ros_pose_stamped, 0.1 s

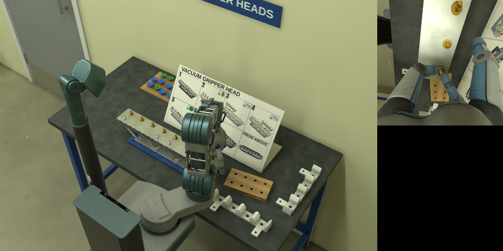R 423 11 138, 0 0 -100, 85 -53 0, 7, tips 0 -13 158, 100 0 155, 0 13 157, -99 0 155. Base. Camera -600 -693 1579, 54 44 -71, 61 -80 -3
pose: {position: {x: 0.4227, y: 0.0114, z: 0.1376}, orientation: {x: 0.874, y: 0.486, z: 0.000, w: 0.000}}
gripper: {position: 0.0069}
thumb: {thumb_x: 0.0000, thumb_y: -0.0128, thumb_z: 0.1576}
index: {index_x: 0.0999, index_y: 0.0000, index_z: 0.1549}
middle: {middle_x: 0.0000, middle_y: 0.0131, middle_z: 0.1575}
ring: {ring_x: -0.0994, ring_y: 0.0000, ring_z: 0.1547}
base: {forward: 0.0000, left: 0.0000, turn_left: 0.000}

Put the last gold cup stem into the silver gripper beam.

pose: {position: {x: 0.4227, y: 0.0114, z: 0.1320}, orientation: {x: 0.874, y: 0.486, z: 0.001, w: 0.000}}
gripper: {position: 0.0000}
thumb: {thumb_x: 0.0000, thumb_y: -0.0066, thumb_z: 0.1545}
index: {index_x: 0.1000, index_y: 0.0000, index_z: 0.1548}
middle: {middle_x: 0.0000, middle_y: 0.0038, middle_z: 0.1525}
ring: {ring_x: -0.0995, ring_y: 0.0000, ring_z: 0.1546}
base: {forward: 0.0001, left: 0.0000, turn_left: 0.000}
